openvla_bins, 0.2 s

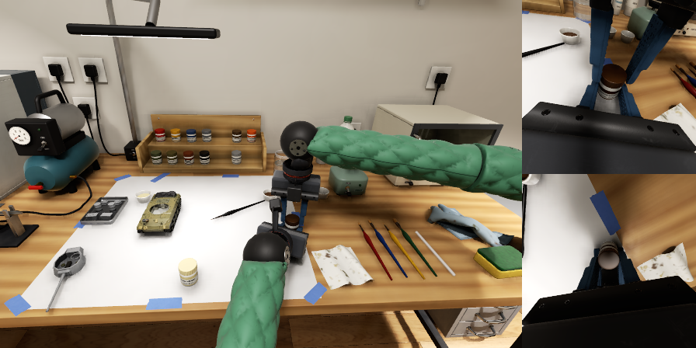R 81 112 683, -2 88 47, 98 12 -17, 36. L 79 145 698, 33 -5 94, 93 20 -32, 34. Camera 1226, 3 -88 -47

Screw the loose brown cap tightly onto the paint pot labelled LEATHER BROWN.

127 128 128 127 197 165 74 128 128 128 128 128 128 1
